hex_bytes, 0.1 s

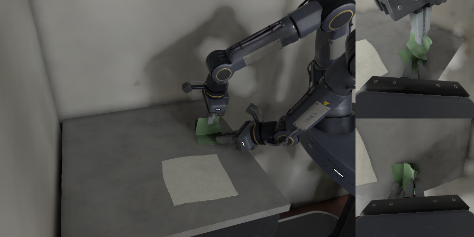R 109 558 853, -4 96 26, -15 -27 95, 4. L 148 604 815, -74 47 48, 54 0 84, 14. Camera 1506, 0 55 84, 100 -1 0

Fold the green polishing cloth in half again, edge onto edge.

7FF7C8842800800800FFF800800800800800800DEF
